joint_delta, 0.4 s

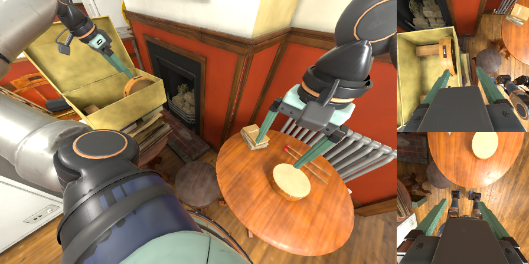R joints 110 1 -78 87 -70 102 -89, 342 61 1125, 0 0 -100, 0 -100 0, 80. L joints 65 124 -50 88 112 -87 -20, 233 646 1143, 39 6 -92, 14 -99 0, 66. Torso joints 356. Camera 93 58 1374, 45 49 -74, 74 -68 0

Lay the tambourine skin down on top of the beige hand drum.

L570492394415501570406500
